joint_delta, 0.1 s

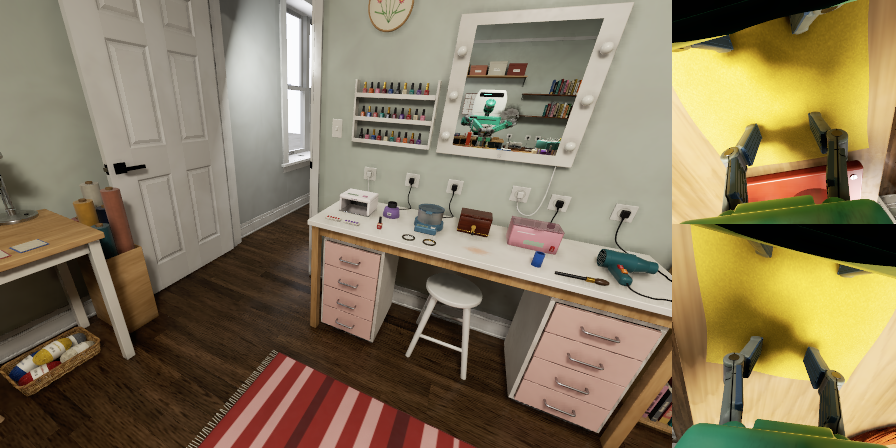R joints 99 9 60 68 -70 -67 -36, 601 -85 892, 0 1 -100, 100 -2 0, 52. L joints 105 -9 39 57 -43 -59 -46, 602 14 892, 0 0 -100, -100 2 0, 59. Torso joints 339. Base. Camera 1648 27 1353, 83 38 -40, 44 -90 5

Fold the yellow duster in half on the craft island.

R498498497499496504503490 L495498499495500500498490 B500500500
